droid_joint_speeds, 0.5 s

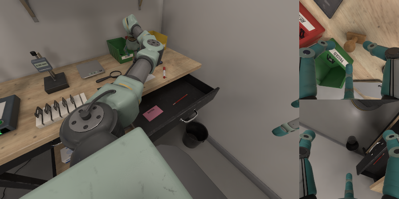R joints 122 19 -94 94 -99 116 126, 447 -49 391, 0 0 -100, 0 100 0, 142, tips 0 -82 147, 71 41 147, -71 41 147. L joints 91 32 77 53 -47 -92 20, 441 794 248, 18 38 -91, -18 -89 -41, 65, tips 0 41 146, 35 -20 146, -35 -20 146. Torso joints 330. Camera 72 67 618, 39 56 -73, 82 -58 0

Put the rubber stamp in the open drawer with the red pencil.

[0.00, 0.00, 0.00, 0.00, 0.00, 0.00, 0.00, 0.00, 0.000, 0.000, 0.000, 0.000, 0.000, 0.000, 0.000, 0.000, 0.000, -0.06, 0.05, 0.02, -0.10, 0.01, 0.06, 0.03, 0.54, 0.000, 0.000, 0.000, 0.000, 0.000, 0.000, 0.000, 0.000, 0.000, 0.000]
